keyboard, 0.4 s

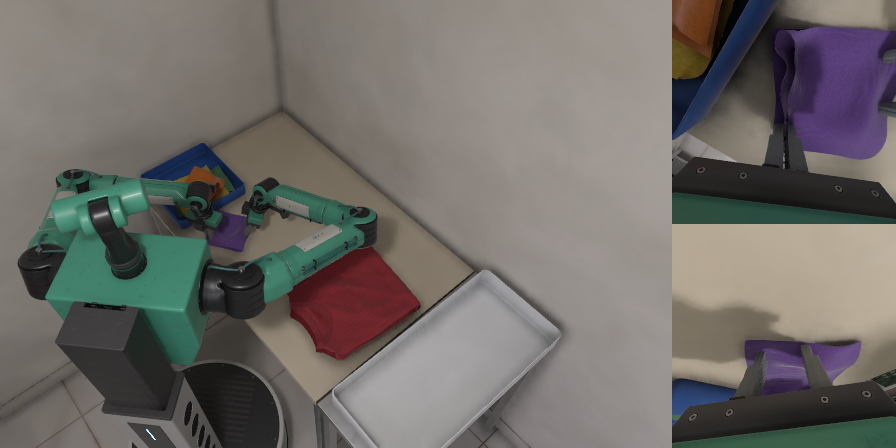R -312 1525 1178, -42 91 1, -2 0 -100, 44. L -437 1525 1141, -1 100 0, 93 1 -37, 3. Base. Camera 1543, 0 79 61, 100 0 0

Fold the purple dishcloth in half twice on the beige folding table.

L> a9 r3 w3 i2 j4 z24
